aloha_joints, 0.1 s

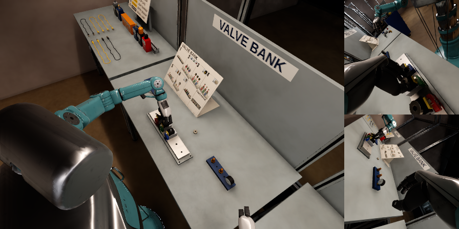R joints 7 28 8 111 71 -63 -59, 481 -260 172, 50 18 -85, 45 78 44, 30, tips 15 24 125, 24 69 125, 6 69 125. L joints 40 47 -29 74 90 -87 -80, 458 333 106, 0 0 -100, -4 100 0, 18, tips 17 -30 124, 24 -63 125, 6 -63 126. Torso joints 408. Base. Camera 182 -229 977, 30 53 -79, 87 -49 0
[0.693, 0.819, -0.514, 1.300, 1.575, -1.524, -1.391, 0.18, 0.017, -0.030, 0.124, 0.024, -0.063, 0.125, 0.006, -0.063, 0.126, 0.121, 0.494, 0.144, 1.941, 1.238, -1.099, -1.036, 0.31, 0.015, 0.024, 0.125, 0.024, 0.069, 0.125, 0.006, 0.069, 0.125, 0.408, 0.000, 0.000, 0.000]

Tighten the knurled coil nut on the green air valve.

[0.854, 0.727, -0.620, 1.099, 1.556, -1.745, -1.740, 0.03, 0.016, -0.035, 0.123, 0.024, -0.061, 0.125, 0.006, -0.060, 0.125, 0.120, 0.494, 0.144, 1.943, 1.239, -1.099, -1.036, 0.31, 0.015, 0.024, 0.124, 0.024, 0.069, 0.126, 0.006, 0.069, 0.125, 0.408, 0.000, 0.000, 0.000]
